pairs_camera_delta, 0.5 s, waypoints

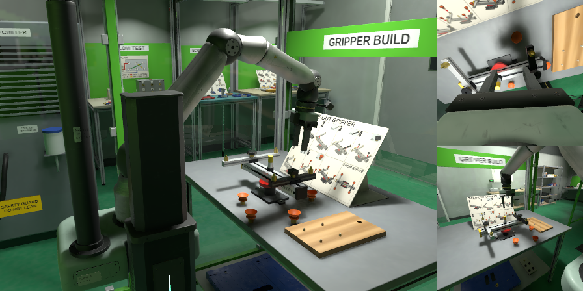R 284 -2 1204, -10 97 23, 24 24 -94, 56. Base. Camera 518, -1 -97 -26

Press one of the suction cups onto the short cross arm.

position x=+54 y=+106 z=+13 rotation rx=-1.7 ry=-27.0 rz=-3.8 | base forward=+0 left=+0 turn_left=+0.0
